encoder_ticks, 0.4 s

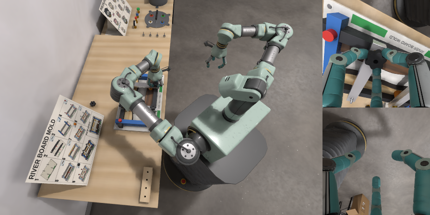R joints 119 76 -108 132 -116 113 -55, 334 -355 170, 0 1 -100, -29 -96 -1, 64, tips 0 -40 147, 35 20 147, -35 20 146. L joints 102 10 -109 89 -103 88 -121, 498 -1 96, -1 0 -100, -99 -16 1, 27, tips 0 20 146, 17 -14 146, -20 -10 146. Torso joints 376. Base. Camera 6 358 1002, 34 -27 -90, -65 -76 -1
3401,2913,817,3549,733,3335,1417,64,0,-40,147,35,20,147,-35,20,146,3209,2163,805,3062,879,3044,671,27,0,20,146,17,-14,146,-20,-10,146,376,0,0,2048

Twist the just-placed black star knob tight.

3400,2913,817,3548,733,3335,1417,64,0,-41,146,35,20,147,-35,20,147,3209,2163,806,3063,879,3045,680,27,0,22,146,19,-14,146,-21,-12,146,376,0,0,2048
